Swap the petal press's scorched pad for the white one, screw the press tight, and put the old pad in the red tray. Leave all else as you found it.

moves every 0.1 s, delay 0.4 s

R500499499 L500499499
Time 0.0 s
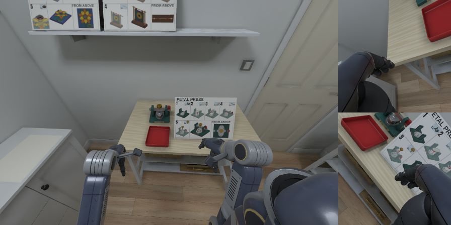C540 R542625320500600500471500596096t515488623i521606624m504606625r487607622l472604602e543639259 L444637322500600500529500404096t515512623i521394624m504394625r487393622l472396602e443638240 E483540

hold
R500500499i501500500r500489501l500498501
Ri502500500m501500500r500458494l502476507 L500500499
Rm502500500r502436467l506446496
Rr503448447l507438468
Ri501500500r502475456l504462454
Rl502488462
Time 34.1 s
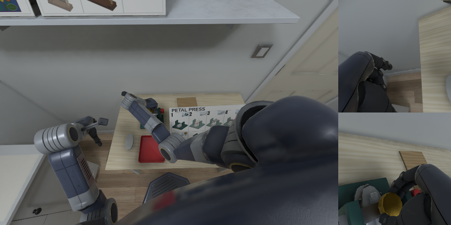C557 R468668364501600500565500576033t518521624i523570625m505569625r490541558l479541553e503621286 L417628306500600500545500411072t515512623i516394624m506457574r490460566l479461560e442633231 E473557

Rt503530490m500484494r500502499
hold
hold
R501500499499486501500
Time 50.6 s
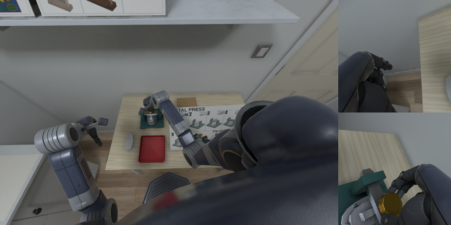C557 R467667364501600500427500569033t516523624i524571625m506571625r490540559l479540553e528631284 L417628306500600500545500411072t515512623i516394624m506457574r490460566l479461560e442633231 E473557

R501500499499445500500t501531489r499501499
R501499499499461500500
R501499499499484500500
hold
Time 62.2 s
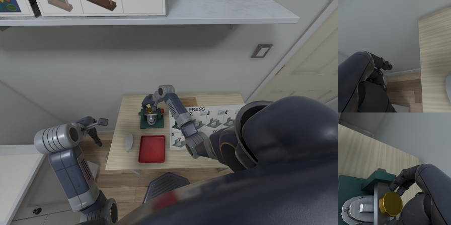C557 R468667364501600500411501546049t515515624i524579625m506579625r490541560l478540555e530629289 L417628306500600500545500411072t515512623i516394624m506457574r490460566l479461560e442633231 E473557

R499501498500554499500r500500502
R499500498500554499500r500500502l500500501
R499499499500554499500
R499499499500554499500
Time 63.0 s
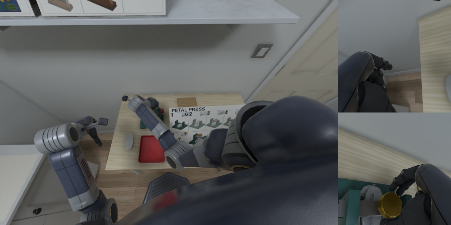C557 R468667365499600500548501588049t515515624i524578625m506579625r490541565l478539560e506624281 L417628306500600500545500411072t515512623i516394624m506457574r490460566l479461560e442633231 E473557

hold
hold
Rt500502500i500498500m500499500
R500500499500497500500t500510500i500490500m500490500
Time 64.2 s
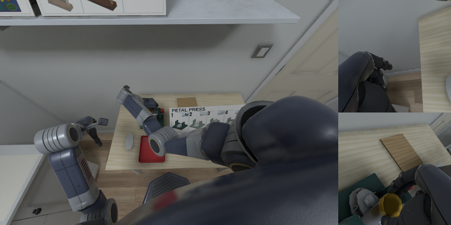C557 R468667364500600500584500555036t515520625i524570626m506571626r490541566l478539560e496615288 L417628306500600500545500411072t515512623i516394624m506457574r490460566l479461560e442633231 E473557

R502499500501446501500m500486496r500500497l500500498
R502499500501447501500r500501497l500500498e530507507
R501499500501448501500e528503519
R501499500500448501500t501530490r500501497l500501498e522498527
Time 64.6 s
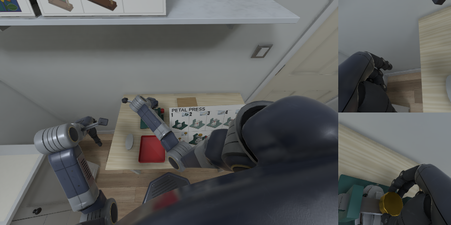C557 R467667364501600499518501598033t516523624i524571625m506571624r490541562l479539557e513628279 L417628306500600500545500411072t515512623i516394624m506457574r490460566l479461560e442633231 E473557

R501499499500446501500e514494533
R502499500500445501500
R501499500500445500500t501529490r500501499l500501498
R501499500500445500500
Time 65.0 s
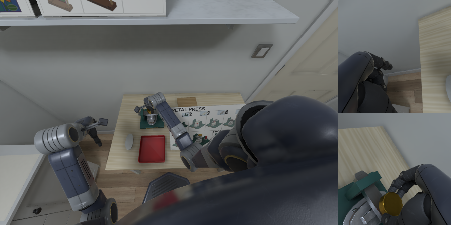C557 R467667364501600500442500582033t516523624i524571625m505571625r490541559l479539554e526631281 L417628306500600500545500411072t515512623i516394624m506457574r490460566l479461560e442633231 E473557

R501499500499445501500
R501499500499446501500
R501499500500464501500
R501499499500485500500
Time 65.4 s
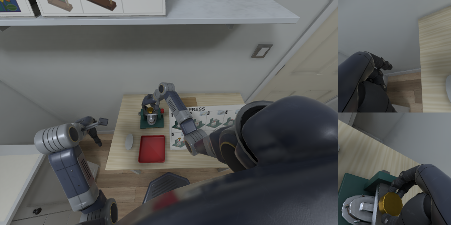C557 R467667364501600501401501514033t516523624i524571625m505571625r490542557l478541552e528627296 L417628306500600500545500411072t515512623i516394624m506457574r490460566l479461560e442633231 E473557

hold
R501499499500500500500t500529491r499501499l500501500
Rt500525493i498487497m501488496
R501499499500501500500t500511498i499494499m500495499r500500499
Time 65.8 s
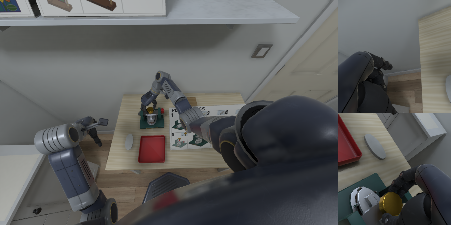C557 R467667364499600500416500446033t516523624i524571625m505571625r490542556l478541551e523614314 L417628306500600500545500411072t515512623i516394624m506457574r490460566l479461560e442633231 E473557

R501500499500502500500t501500500i500501500m499500500r501499501l500499500
R501500499500507500500t501498500i500502500m499502500
R501500499500513500500t501497500i500503500m500503500
R500500499500528500500t501496500i500504500m500504500
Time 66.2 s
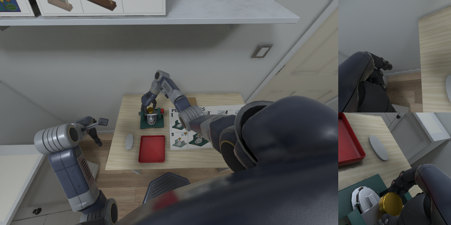C557 R468666364499600500417500444033t515523624i524571625m506571625r490543556l478542551e523613315 L417628306500600500545500411072t515512623i516394624m506457574r490460566l479461560e442633231 E473557

R500500499500544500500t500494500i500506500m501506500r500499502l500500502
R501499498500552500500i500504500m501504500r500497503l501499503
R500499498500554500500t499498500r499499506l501498506
R500499498500553499500l501500504
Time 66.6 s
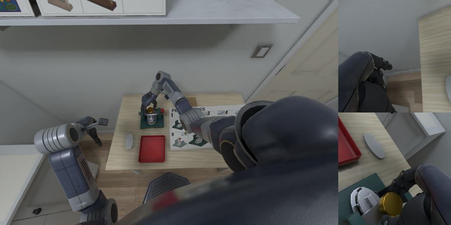C557 R468667364500600500412500453038t516520624i524573625m505574625r491542557l478541551e524616313 L417628306500600500545500411072t515512623i516394624m506457574r490460566l479461560e442633231 E473557

R499499499501552500500r500500503l500500503e500511465
R499499500501551500500r500500502l500500502e490507468
R499500500501551500500r500500502e481503474
R500500499500552499500r500500502l500500502e473498480
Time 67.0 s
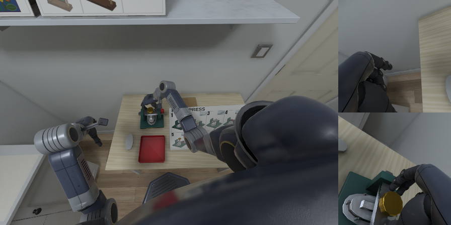C557 R468667364500600500403500524048t515515624i524578625m506579625r491540560l478540554e529628294 L417628306500600500545500411072t515512623i516394624m506457574r490460566l479461560e442633231 E473557

R500499499500553499500r500500502e466493487
R499500498500554499500
R498500498500554499500
R499500499500554499500l501499501
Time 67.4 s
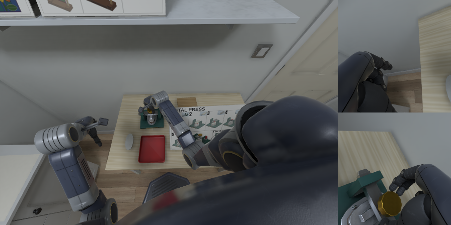C557 R468667365500600500448500585048t515515624i524578625m506579625r490540564l478539558e526631280 L417628306500600500545500411072t515512623i516394624m506457574r490460566l479461560e442633231 E473557

R499499498500554499500
R499499498500553499500
R500499498499552499500
R500498498499540499500
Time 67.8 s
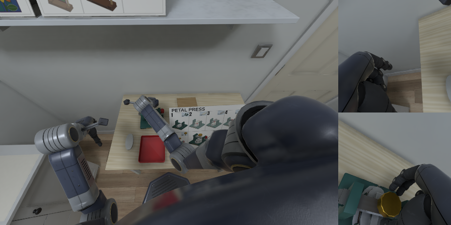C557 R468667365499600500526501597048t515515624i524578625m506579625r490540566l478540559e512627279 L417628306500600500545500411072t515512623i516394624m506457574r490460566l479461560e442633231 E473557

R500497499500519499500
hold
hold
hold
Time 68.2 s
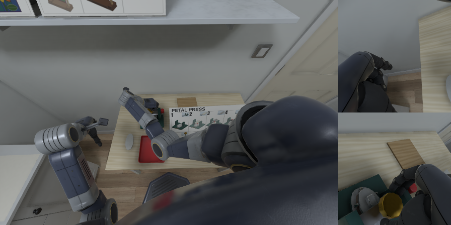C557 R468667364500600500587500549048t515515624i524578625m506579625r490540566l479539560e494613290 L417628306500600500545500411072t515512623i516394624m506457574r490460566l479461560e442633231 E473557

Rt500508500i499491500m500492500
R500500499500498500500t500512500i499488500m500488500
R501499499500494500500t500512500i500488500m500488500
R501499499500487500500t501506499i500499499m500499499r500500499l500500499
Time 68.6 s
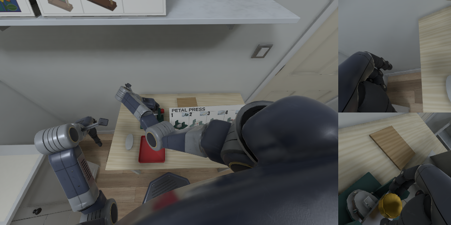C557 R468667364500600500594500533048t515515624i524578625m506579625r490540566l479539560e491609294 L417628306500600500545500411072t515512623i516394624m506457574r490460566l479461560e442633231 E473557

R501500499500470501500t501518495i499494498m500496497r500500497l500500498
R501500499500454501500t502530490i498488496m500490495l501500497
R501499499500447500500m500488495r500500497e538534470
R502499500500446500500t502530490i498483496m500485495r500500497l501501497
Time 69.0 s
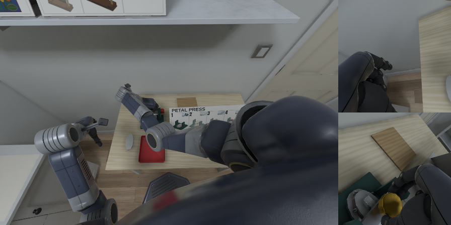C557 R468667364501600500593499537036t515520625i524571626m506571626r490540566l479539560e492610293 L417628306500600500545500411072t515512623i516394624m506457574r490460566l479461560e442633231 E473557

R502499500500445500500r500500497
R501499500501445500500r500500497l500500498
R501499500501447501500r500500497l500500498e533511499
R501499500500448501500e531507510
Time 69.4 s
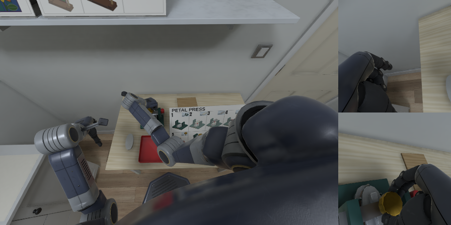C557 R468667364500600499556500583033t516523624i524572625m506572625r490540563l479539557e504623282 L417628306500600500545500411072t515512623i516394624m506457574r490460566l479461560e442633231 E473557

R500499500500448501500r500501497l500501498e526503519
R500499499500448501500e521498527
R500499499500447500500e514494534
R501500499500446500500r499501499l500501499
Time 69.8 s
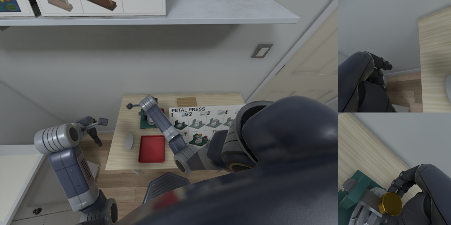C557 R467667364501600500477500597033t516523624i524571625m506571625r490540560l479539554e520630277 L417628306500600500545500411072t515512623i516394624m506457574r490460566l479461560e442633231 E473557

R501500499499445500500
R501499499499445500500
R501499499500445501500r500502499l500501499
R501499499500447501500
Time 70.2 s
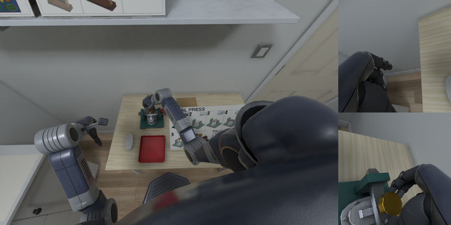C557 R467666364501600501415500553033t516523624i524571625m506571625r491541557l479540552e529630287 L417628306500600500545500411072t515512623i516394624m506457574r490460566l479461560e442633231 E473557

R502499499500464500500
R502499498500486500500
hold
R502499498500500500500
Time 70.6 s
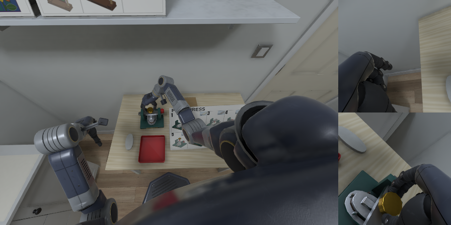C557 R467666364500600501404500473033t515523624i524571625m506571625r490542556l478541551e526620307 L417628306500600500545500411072t515512623i516394624m506457574r490460566l479461560e442633231 E473557

hold
Rt501526492i498486496m500488496
R500500499500501500500t500511498i499494499m500495499
R500500499500502500500t500499500i500501500m500501500
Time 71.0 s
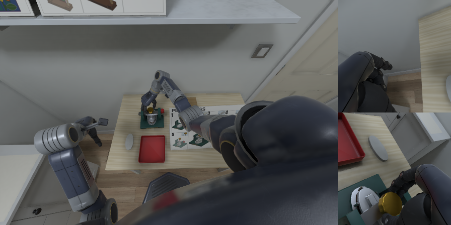C557 R468666364499600500417500444033t515523624i524571625m506571625r490543556l478542551e523613315 L417628306500600500545500411072t515512623i516394624m506457574r490460566l479461560e442633230 E473557

R501500499500507500500t500498500i500502500m500502500
R501500499500514500500t501498500i500503500m500503500
R500500499500530499500t501497500i500504500m500504500
R500500499500547499500t501493500i500506500m500506500r500498504l501498502
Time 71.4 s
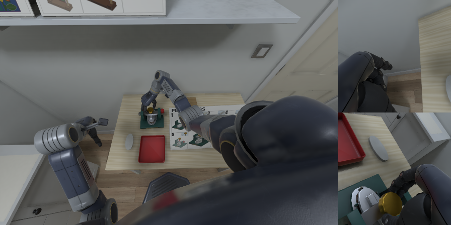C557 R468666364499600500417499444034t515523624i524571625m506571625r490543556l478542551e523613315 L417628306500600500545500411072t515512623i516394624m506457574r490460566l479461560e442633231 E473557

R501499498501556500500t500495500i500504500m500504500r500499504l500499502
R500499498501559500500m500501500r500498507l501498505
R499499499501557500500l500499503e501516456
R499498500501554500500r500500504l501498504e489510460
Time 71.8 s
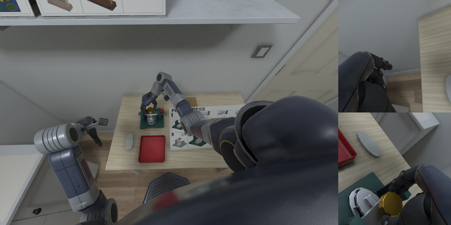C557 R468666364500600500406500466040t515520624i524575626m506575625r490543556l478542551e526619309 L417628306500600500545500411072t515512623i516394624m506457574r490460566l479461560e442633231 E473557

R499499500501553500500r500500502l501499503e481505466
R500500500501553500500r500500502e476500473
R500499500501553500500l500500502e467494479
R499500498500553499500r500499501
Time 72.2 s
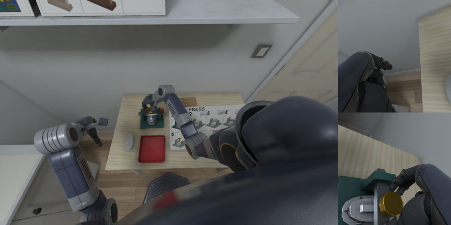C557 R467667364501600500413501549049t515515624i524579626m506578625r490541562l479540555e529630288 L417628306500600500545500411072t515512623i516394624m506457574r490460566l479461560e442633231 E473557

R499501497499554499500
R499500499500556499500r500500501e455479510
R499499499500558499500
R498499498500559499500l500500501
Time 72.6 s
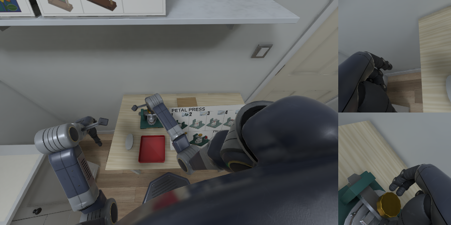C557 R468666365499600500474500597049t515515624i524579626m506578625r490541565l479539558e519630276 L417628306500600500545500411072t515512623i516394624m506457574r490460566l479461560e442633231 E473557

R499498498500551499500
R500497498500529499500
hold
R502498498499501499500
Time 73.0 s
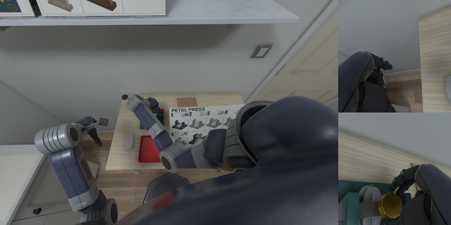C557 R468667365499600500555501584049t515515624i524579626m506578625r490540566l479539559e502622279 L417628306500600500545500411072t515512623i516394624m506457574r490460566l479461560e442633231 E473557

R501498499
hold
hold
hold
